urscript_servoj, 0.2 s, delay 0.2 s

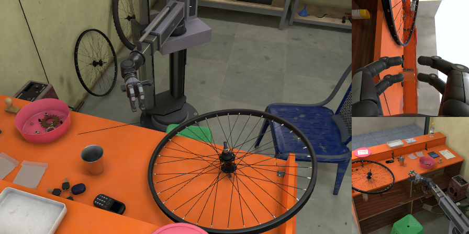R joints 50 47 77 88 -36 -89, 682 -515 84, 97 -23 -2, 2 0 100, 25, tips 19 -20 131, 18 21 131, -18 21 131, -18 -21 130. Torso joints 637. Camera 1584 -861 957, -62 36 -70, 49 87 1
servoj([0.8642, 0.047, 0.077, 1.5381, -0.6363, -1.5450])
rq_move(204)
set_thumb([0.019, -0.020, 0.131])
set_index([0.018, 0.021, 0.131])
set_middle([-0.018, 0.021, 0.131])
set_ring([-0.018, -0.021, 0.130])
set_torso([0.637])

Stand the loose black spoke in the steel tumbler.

servoj([0.8658, 0.048, 0.077, 1.5644, -0.6380, -1.5662])
rq_move(203)
set_thumb([0.019, -0.021, 0.130])
set_middle([-0.018, 0.020, 0.130])
set_torso([0.589])
